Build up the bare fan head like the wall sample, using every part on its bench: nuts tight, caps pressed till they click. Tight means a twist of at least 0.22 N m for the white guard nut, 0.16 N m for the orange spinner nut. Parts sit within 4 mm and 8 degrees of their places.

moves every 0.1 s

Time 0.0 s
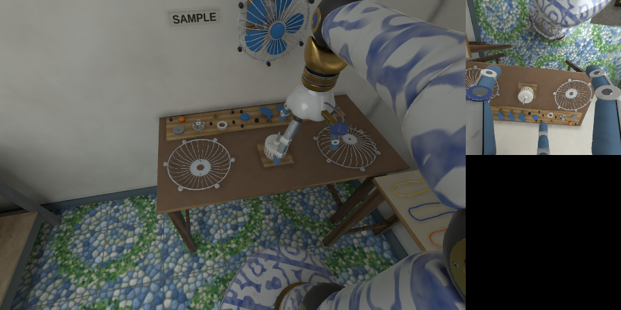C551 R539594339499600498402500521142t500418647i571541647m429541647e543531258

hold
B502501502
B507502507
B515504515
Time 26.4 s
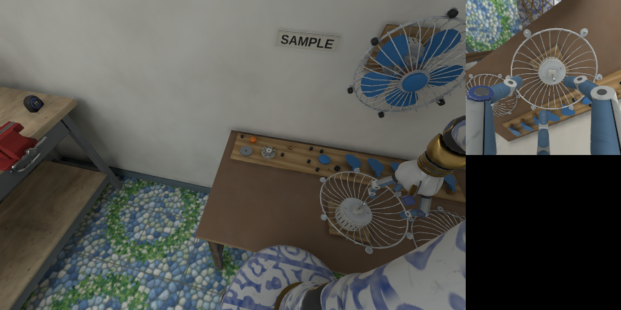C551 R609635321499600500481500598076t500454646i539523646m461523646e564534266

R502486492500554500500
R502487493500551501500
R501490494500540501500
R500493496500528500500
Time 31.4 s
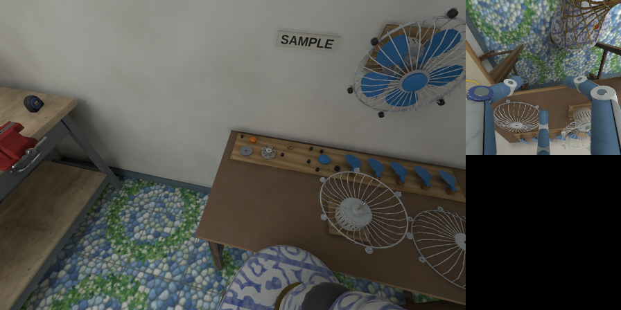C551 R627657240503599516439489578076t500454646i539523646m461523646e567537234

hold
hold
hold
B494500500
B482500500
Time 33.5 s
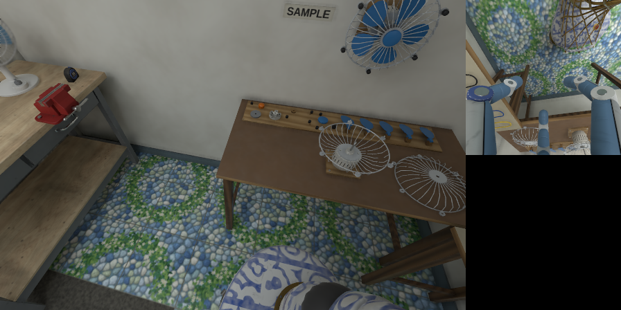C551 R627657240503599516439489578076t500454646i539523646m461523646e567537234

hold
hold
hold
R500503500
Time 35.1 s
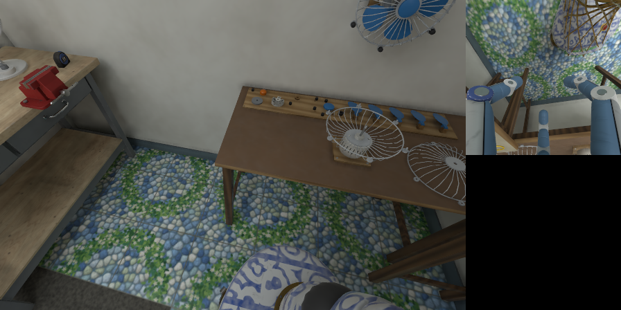C551 R627659240503599516439489578076t500454646i539523646m461523646e568538233

R500519500e499520501
R500520500e500520500
R500520500e500520500
R500517500e498519501
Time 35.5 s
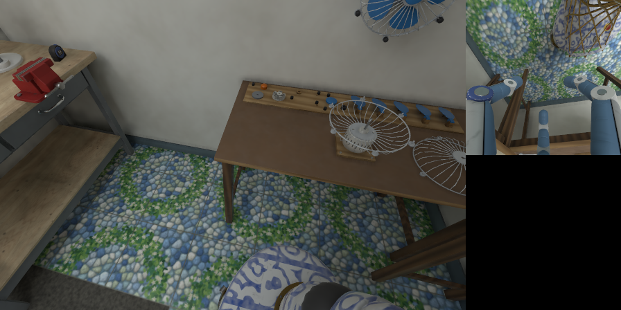C551 R627659240503599516439489578076t500454646i539523646m461523646e568539233

R500513500e496518504
R500507500e497510503
hold
R500500500
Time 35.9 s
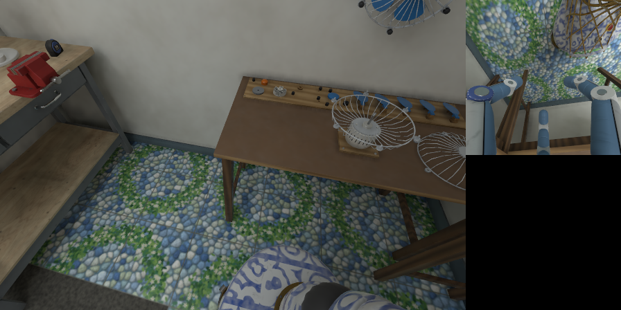C551 R627656240503599516439489578076t500454646i539523646m461523646e567537234

hold
hold
R501505511500506501500
R503510524500512502500
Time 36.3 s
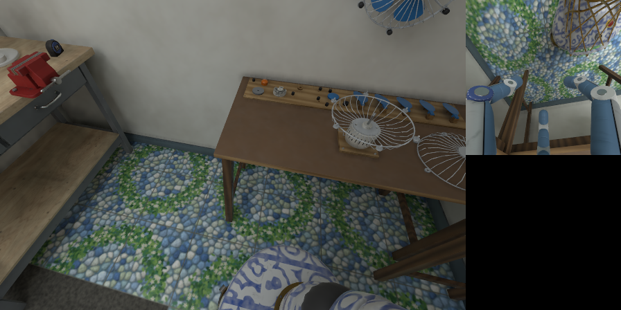C551 R628658243503599516444488582076t500454646i539523646m461523646e568537235

R502515537499519504500
R499519546499525505500
R496521551500528504500
R494522551500529504500
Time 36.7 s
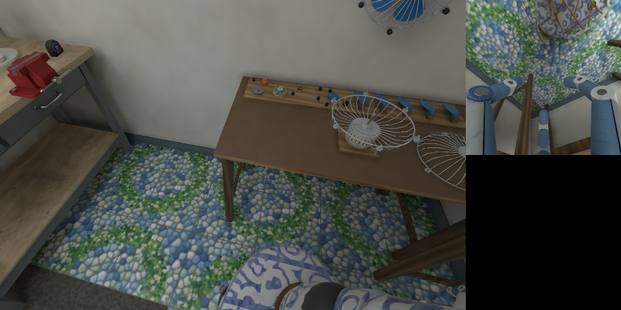C551 R627666263502599514478487597076t500454646i539523646m461523646e576539241

R491522551499529504500
R488521552499529504500
R484521552500529504500
R482522551500529504500
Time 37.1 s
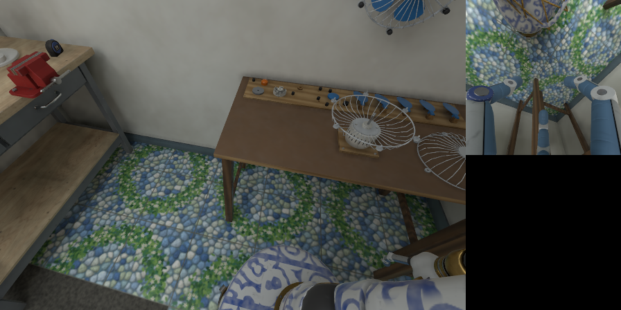C551 R621676285501599512521488597076t500454646i539523646m461523646e584541256

R478523548499529503500
R474523546499529503500
R470524544499529503500
R467526541499529503500
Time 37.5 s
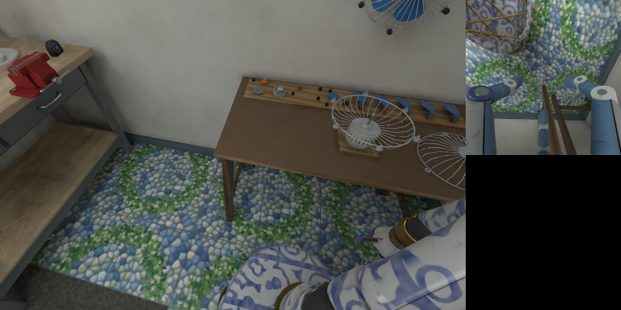C551 R612685302501600510556491582076t500454646i539523646m461523646e587546277

R466526538500530503500
R466525535500530503500
R463524533499529502500
R458524531499529502500
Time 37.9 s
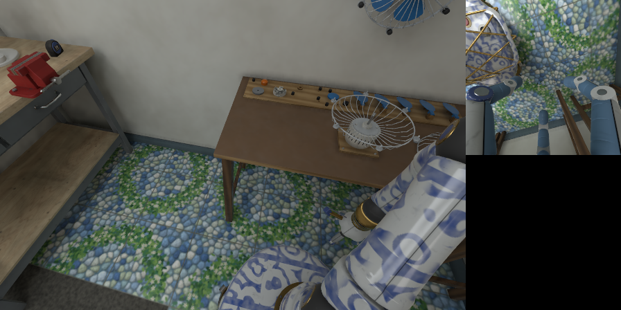C551 R595697319501600507589496545076t500454646i539523646m461523646e583554298

R454525527499529502500
R454526523499530502500
R453525521499530502500
R451525520499530502500
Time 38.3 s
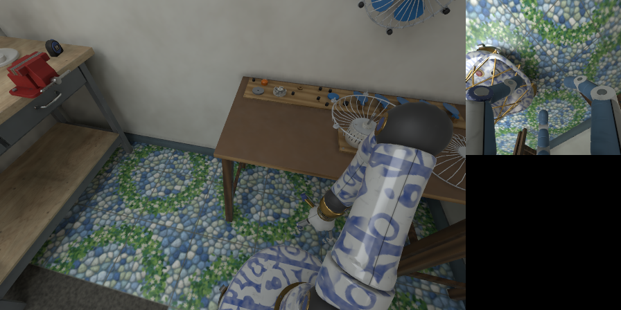C551 R575709329501600504600499502076t500454646i539523646m461523646e573563315

R449524517499529501500
R451523512499528501500
R457519507499525501500
R467515504499520501500
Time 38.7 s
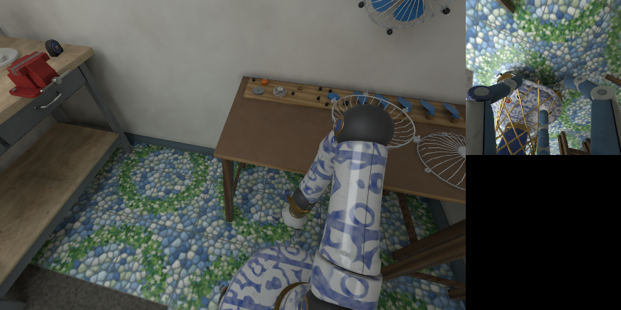C551 R556718334502600502593499463076t500454646i539523646m461523646e562573326

R478509502500513501500
R488504502500507500500
R495500501
hold
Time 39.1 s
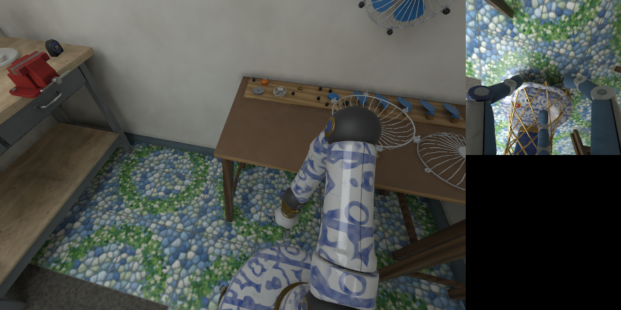C551 R551720334502600501589499454076t500454646i539523646m461523646e559575328

hold
R500500500
hold
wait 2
R501500499
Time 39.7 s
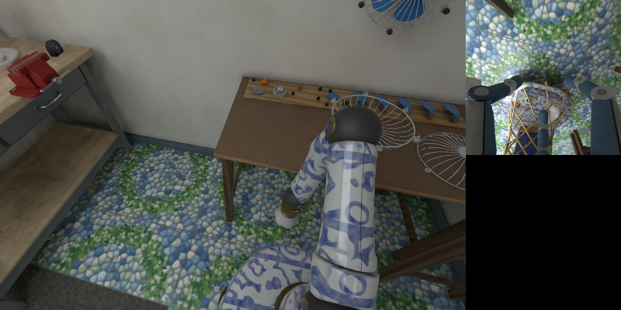C551 R551720334502600501589499454076t500454646i539523646m461523646e559575328

hold
hold
hold
R499511496501504502500
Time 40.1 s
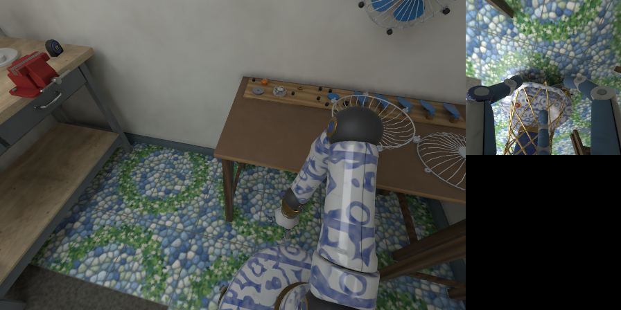C551 R551720334502600501589499454076t500454646i539523646m461523646e560575328

R497523492502509505500
R495535489503514508500
R492543487503517509500
R490548486503519510500
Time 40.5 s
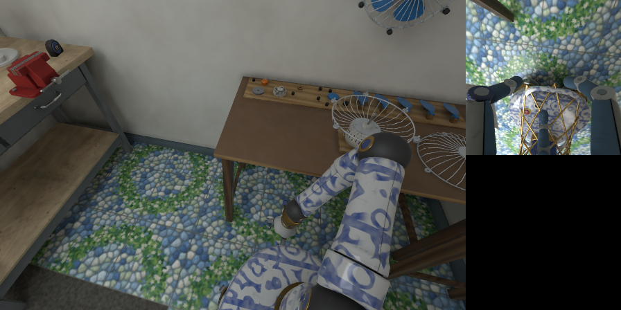C551 R549734329493600504579508439076t500454646i539523646m461523646e586596326

R489548483503519511500
R489544477502519512500
R490538471502519513500
R490530465501518512500
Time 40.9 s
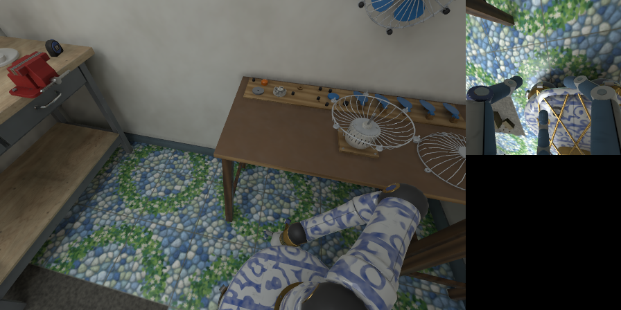C551 R544752320479597510557521420076t500454646i539523646m461523646e608626309

R489522460500516512500
R488514455500515511500
R487509454500514511500
R487508454499513511500
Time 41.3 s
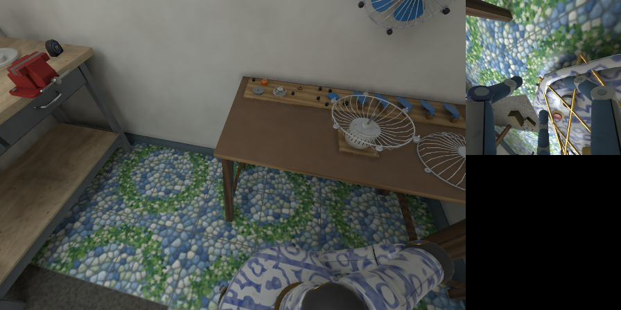C551 R539759302466593516533528410076t500454646i539523646m461523646e619645280

R489509454498512510500
R491508454498511510500
R492508457498510510500
R492510465498508509500
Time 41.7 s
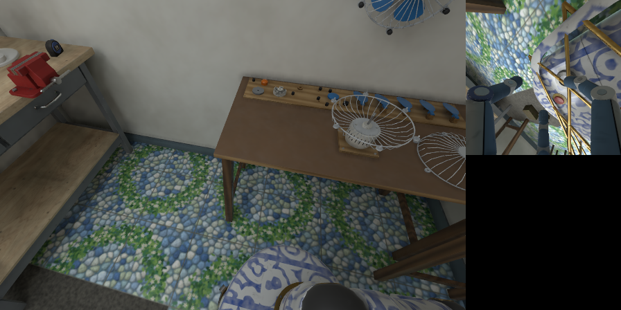C551 R534763283456587521513529405076t500454646i539523646m461523646e620653251

R493513476498506506500
R496515487498503503500
R500514495499501501500
R501508499
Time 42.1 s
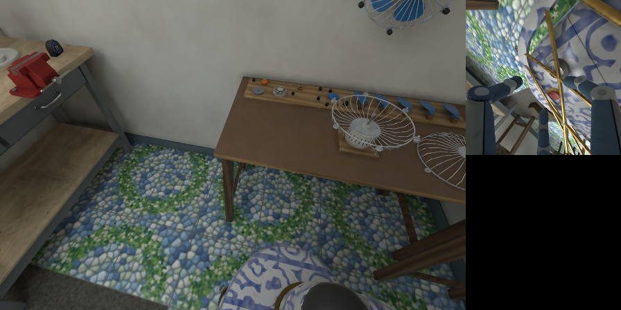C551 R532768276452585522506528404076t500454646i539523646m461523646e617657243

hold
hold
R496504504
R493508507
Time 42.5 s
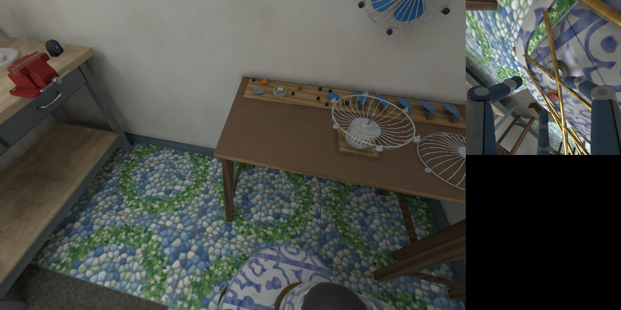C551 R531770277452585522506528404076t500454646i539523646m461523646e616658243

R492509507
R493507505
R493506504e496508508
R494505503e498506511
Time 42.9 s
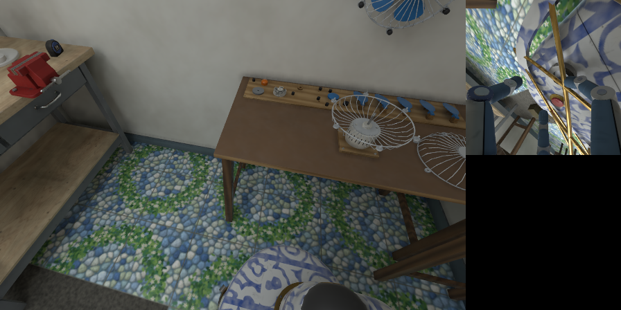C551 R528773279452585522506528404076t500454646i539523646m461523646e614663246

R497503501e499503509
R500502500e500500505
R507502502
R513502503
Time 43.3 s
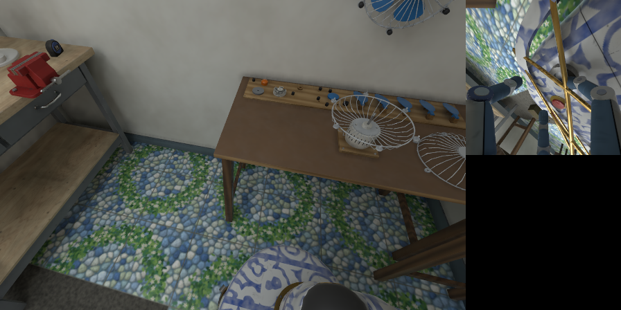C551 R529775280452585522506528404074t500454646i537522646m461523646e614663249

R517501503i503501501
R517500502i505502501
R517500502i506502501
R517500502i506502501
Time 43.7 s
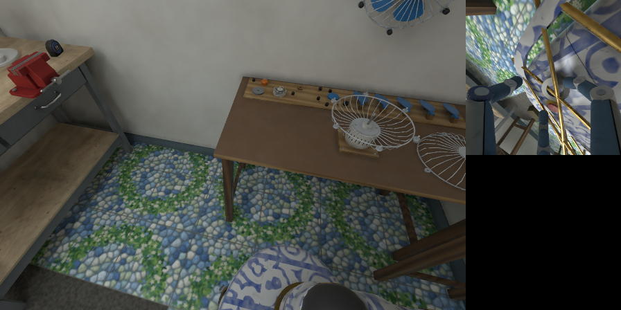C551 R536775281452585522506528404076t500454646i540523647m461523646e616659250

R517499502i501500500
R516499502i499500500
R515499503
R512499504
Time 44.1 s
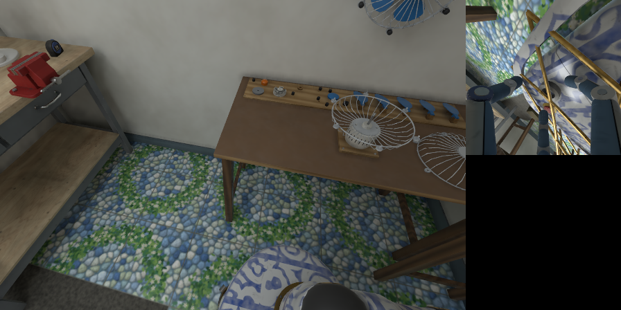C551 R542775282452585522506528404077t500454646i541523647m461523646e618655251

R507499503
hold
hold
R490499497
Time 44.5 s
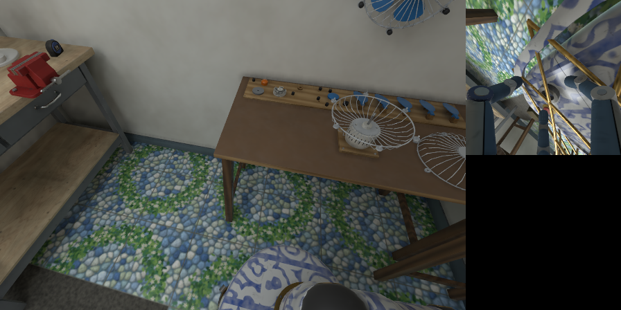C551 R544774283452585522506528404077t500454646i540524647m461523646e619654251

R481498494
R477496493
R477496494
R479498496
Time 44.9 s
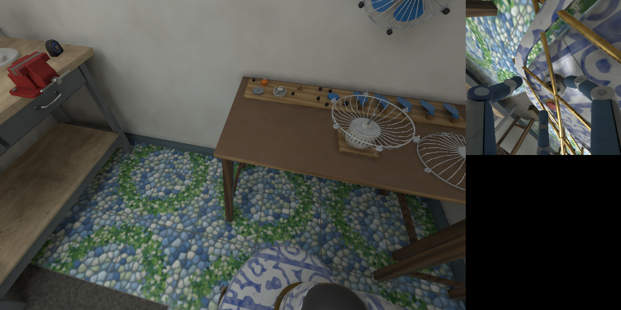C551 R535773280452585522506528404077t500454646i540524647m461523646e617658249

R482500497
R484501498
R486501499
R490502500e497506510
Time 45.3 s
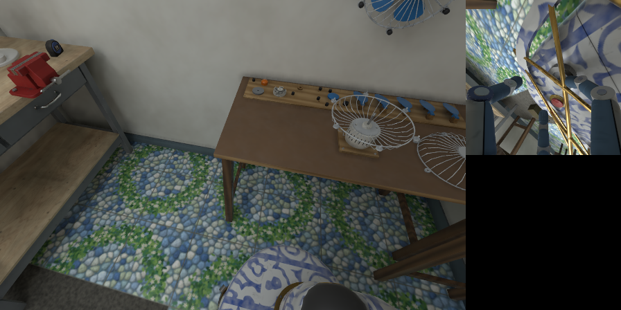C551 R529773279452585522506528404077t500454646i540524647m461523646e614662248

R495504501e499504518
R497505501e499503520
R499504500e500501518
R500503500e500500511
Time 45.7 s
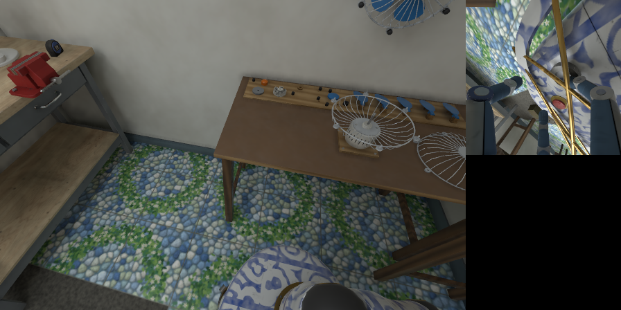C551 R527775279452585522506528404075t500454646i538522646m461523646e614663256

hold
Ri503502500
Ri504502500
R501501500i505503500
R506501500
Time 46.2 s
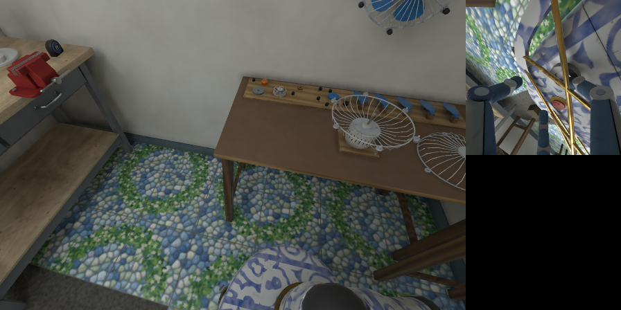C551 R527775279452585522506528404074t500454646i537521646m461523646e614663257

R512501500i506503501
R515500501i507503501
R516500501i508503501
R515500501i508503501
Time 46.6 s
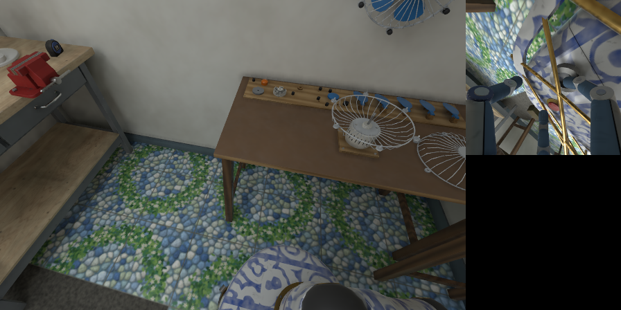C551 R533775280452585522506528404075t500454646i539522647m461523646e616660256

R515500500
R516501500i506503500
R516501501
R516501502
